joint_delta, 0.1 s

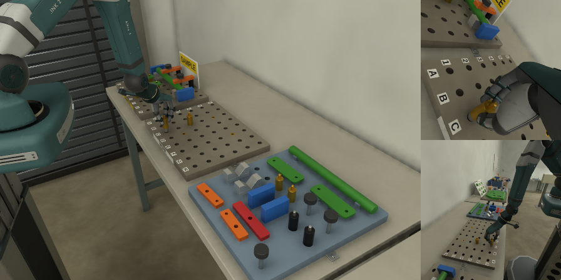R joints -46 51 121 -30 2, 386 367 927, 0 2 -100, 70 71 1, 14, tips 14 33 124, 24 62 125, 6 62 124. Torso joints 814. Base. Camera 370 -730 1529, 14 83 -54, 98 -20 -6

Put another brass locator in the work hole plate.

R499517491491500486t502516495i498489496m500495498
